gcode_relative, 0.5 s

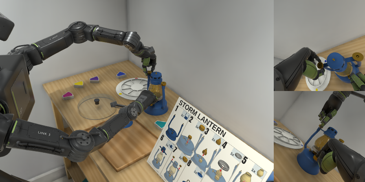R 617 219 68, 42 56 -72, 43 57 70, 0, tips 21 44 81, 17 48 125, 6 44 74, -10 40 66, -22 38 60. L 623 315 186, 0 0 -100, -72 -69 0, 13, tips 16 -27 123, 16 -67 125, 7 -44 70, -10 -42 61, -22 -41 55. Base. Camera 482 -962 870, 5 85 -53, 100 -7 -2

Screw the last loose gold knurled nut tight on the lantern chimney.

T2 G91 G1 X0.0 Y0.0 Z0.0 A0.0 B0.0 C0.0 S0.0
T2 M100 (thumb) -4.1 -11.1 -2.1
T2 M100 (index) 3.2 11.1 -2.5
